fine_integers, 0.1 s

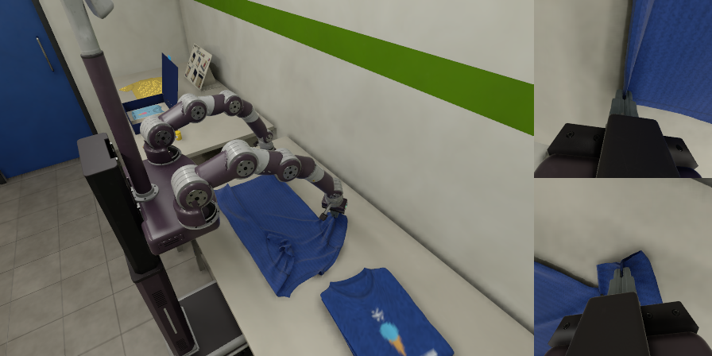R 631 -199 44, 30 19 -93, 54 -84 0, 3. L 564 235 36, 12 1 -99, -99 0 -12, 4. Base. Camera -73 -910 1034, 37 69 -63, 86 -50 -5
63116,-19917,4426,-28698,-8465,-5346,346,56434,23452,3601,-21621,21505,-1145,381,0,0,0

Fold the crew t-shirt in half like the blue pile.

61444,-19866,7513,-29223,-7114,-5426,0,55434,23542,5393,-21483,21368,-1362,0,6,0,0
